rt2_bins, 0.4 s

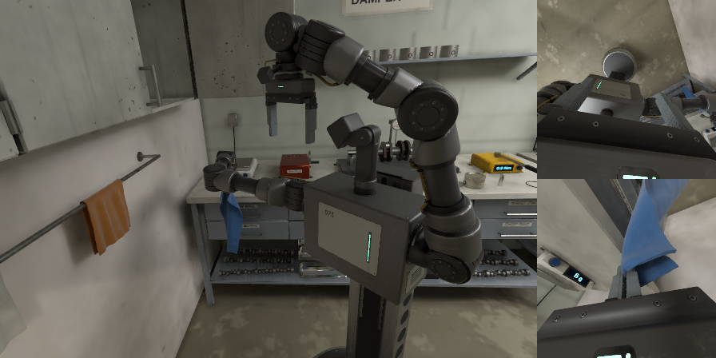R -10 -913 966, -19 -53 -83, 83 36 -43, 4. L 314 -41 1469, 0 0 -100, 0 -100 0, 110. Camera 764 424 1611, -59 -73 -36, -76 64 -6

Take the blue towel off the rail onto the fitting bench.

0 84 80 121 109 172 145 255 128 128 128 128 128 128 0
